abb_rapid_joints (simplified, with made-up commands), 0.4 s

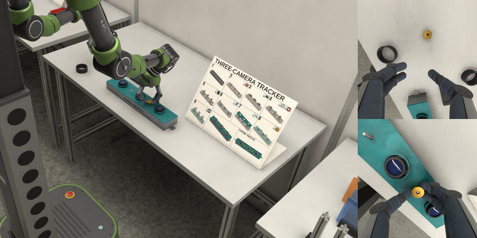R joints -10 14 62 27 -106 44, 468 -105 62, 0 -2 -100, 84 -55 1, 16, tips 0 -17 144, 12 15 146, -12 16 146. L joints 18 1 85 29 -57 131, 516 315 102, 0 0 -100, 93 -36 0, 43, tips 0 31 145, 12 -30 146, -12 -30 147. Torso joints 816. Base. Camera -490 -1139 1123, 58 51 -63, 71 -70 8
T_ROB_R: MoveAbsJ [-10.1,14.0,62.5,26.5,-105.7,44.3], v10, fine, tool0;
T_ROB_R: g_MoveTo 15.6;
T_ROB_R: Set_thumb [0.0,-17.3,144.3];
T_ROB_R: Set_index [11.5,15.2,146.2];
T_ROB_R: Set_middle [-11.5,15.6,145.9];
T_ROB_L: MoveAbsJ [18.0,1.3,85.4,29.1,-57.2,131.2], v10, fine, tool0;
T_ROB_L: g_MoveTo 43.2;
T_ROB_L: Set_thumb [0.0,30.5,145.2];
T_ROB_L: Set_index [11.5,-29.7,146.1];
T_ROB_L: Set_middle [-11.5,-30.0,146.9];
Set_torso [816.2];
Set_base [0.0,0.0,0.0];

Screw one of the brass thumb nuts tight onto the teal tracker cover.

T_ROB_R: MoveAbsJ [-6.7,2.3,77.4,40.8,-73.8,92.7], v150, fine, tool0;
T_ROB_R: g_MoveTo 0.9;
T_ROB_R: Set_thumb [0.0,-0.7,136.8];
T_ROB_R: Set_index [11.5,3.6,141.4];
T_ROB_R: Set_middle [-11.5,3.3,141.2];
T_ROB_L: MoveAbsJ [17.9,1.3,85.4,29.1,-57.2,131.3], v10, fine, tool0;
T_ROB_L: g_MoveTo 43.5;
T_ROB_L: Set_thumb [0.0,30.8,145.3];
T_ROB_L: Set_index [11.5,-29.8,146.1];
T_ROB_L: Set_middle [-11.5,-29.9,146.5];
Set_base [-0.2,-0.1,0.0];
